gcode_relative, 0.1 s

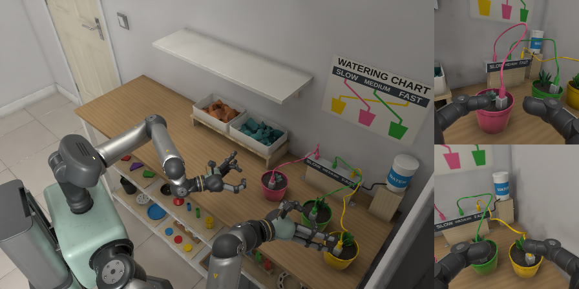R 602 -402 285, 97 -9 -22, -9 -100 0, 35, tips 0 -27 129, 23 103 129, 0 25 130, -23 102 129. L 591 -96 185, 95 -32 0, -32 -95 0, 35, tips 0 27 129, 23 -98 133, 0 -25 131, -23 -97 134. Base. Camera 86 -764 1107, 38 63 -68, 85 -53 -3

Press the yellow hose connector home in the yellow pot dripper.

T1 G91 G1 X0.0 Y0.0 Z0.0 A0.0 B0.0 C0.0 S34.8
T2 G91 G1 X-8.5 Y2.2 Z7.4 A0.0 B0.0 C0.0 S34.8
